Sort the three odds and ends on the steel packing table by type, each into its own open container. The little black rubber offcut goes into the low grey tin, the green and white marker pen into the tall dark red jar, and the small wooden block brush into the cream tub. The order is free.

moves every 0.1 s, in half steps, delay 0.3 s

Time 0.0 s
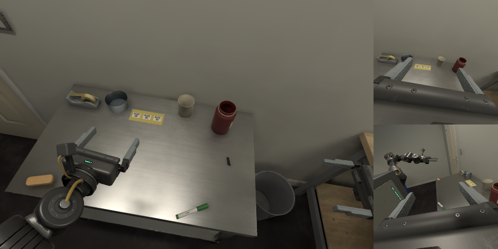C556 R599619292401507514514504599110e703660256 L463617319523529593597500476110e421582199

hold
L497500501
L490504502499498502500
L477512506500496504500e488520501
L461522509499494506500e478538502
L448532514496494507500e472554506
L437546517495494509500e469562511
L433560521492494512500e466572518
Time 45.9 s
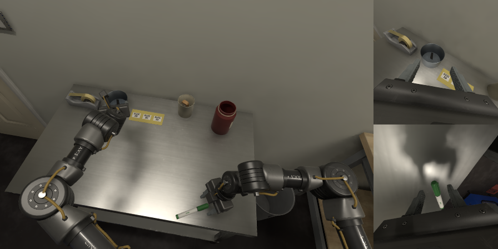C556 R535710297468594488535500406056e618640301 L436680395479556580597499526075e426636282

hold
hold
R500498500500500500460
R501498498500500500460
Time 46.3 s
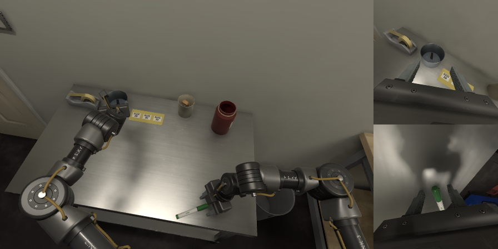C556 R535714297469594488535500406056e618643301 L436680395479556581597499526075e426636282

R501500498500500500460
R500500500
hold
hold
hold
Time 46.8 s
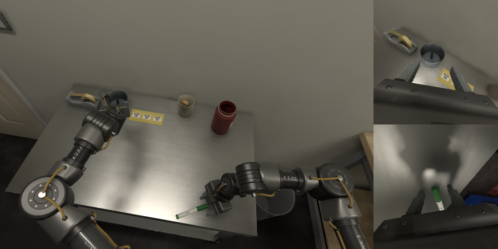C556 R535714297469594488535500406056e618643301 L436680395479556581597499526075e426636282

R501500498500500500460
R501500498500500500465
hold
hold
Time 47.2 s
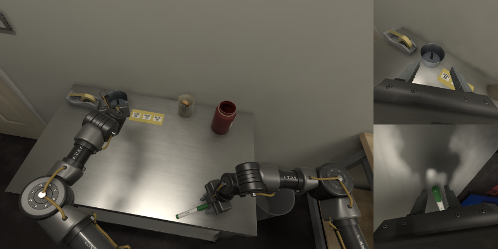C556 R535714297469594488535500406035e618643301 L436680395479556581597499526075e426636282

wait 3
R501476503
R503450508
R503418515502498501500e506436489
R506398523504496502500e510406480
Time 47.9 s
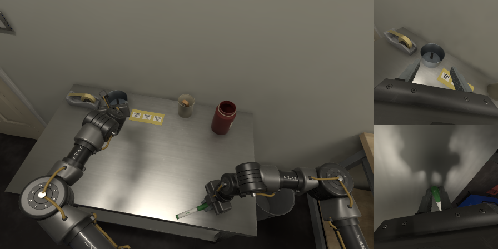C556 R535714297469594488535500406019e618643301 L436680395479556581597499526075e426636282

R507386538512492504500e512394472
R509390548518486505500
R511402553525480504500
R512410560529476504500
